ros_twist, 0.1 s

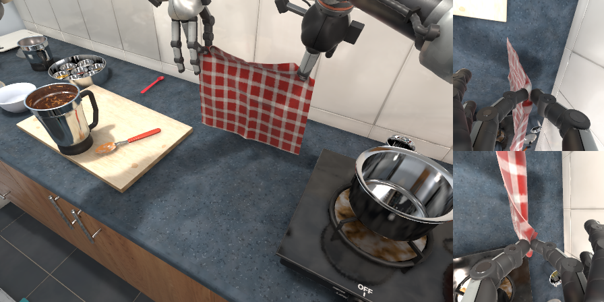R 749 -56 1149, 29 17 -94, 96 -2 29, 0, tips 0 -7 146, 23 77 145, 0 9 148, -23 77 145. L 749 189 1149, 29 -17 -94, 96 2 29, 0, tips 0 11 146, 23 -78 145, 0 -6 148, -23 -78 145. Camera 215 -164 1418, 63 35 -69, 49 -87 1

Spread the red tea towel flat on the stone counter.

right_twist: {linear: {x: -0.003, y: -0.010, z: -0.100}, angular: {x: 0.00, y: 0.00, z: 0.00}}
right_gripper: {position: 0.000}
right_thumb: {thumb_x: 0.000, thumb_y: 0.000, thumb_z: 0.000}
right_index: {index_x: 0.000, index_y: 0.000, index_z: 0.000}
right_middle: {middle_x: 0.000, middle_y: 0.000, middle_z: 0.000}
right_ring: {ring_x: 0.000, ring_y: 0.000, ring_z: 0.000}
left_twist: {linear: {x: 0.000, y: 0.000, z: -0.091}, angular: {x: 0.00, y: 0.00, z: 0.00}}
left_gripper: {position: 0.000}
left_thumb: {thumb_x: 0.000, thumb_y: 0.000, thumb_z: 0.000}
left_index: {index_x: 0.000, index_y: 0.000, index_z: 0.000}
left_middle: {middle_x: 0.000, middle_y: 0.000, middle_z: 0.000}
left_ring: {ring_x: 0.000, ring_y: 0.000, ring_z: 0.000}
